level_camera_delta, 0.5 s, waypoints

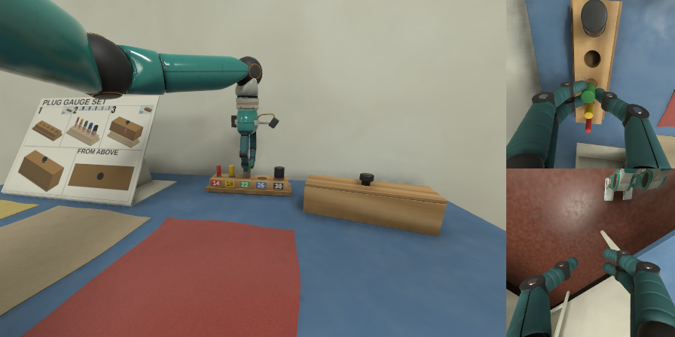R 372 59 -178, 0 100 1, -70 -1 72, 36, tips 0 -27 146, 12 26 147, -12 26 147. L -18 125 547, -2 100 6, -15 6 -99, 9, tips 0 13 145, 12 -14 147, -12 -12 146. Base. Head 46 14. Camera 1064, 0 25 97, 100 0 0

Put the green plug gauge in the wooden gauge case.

R500500500500500500501t500500500i500500500m500500500 L500510500500500500491t500484493i500514495m500511495
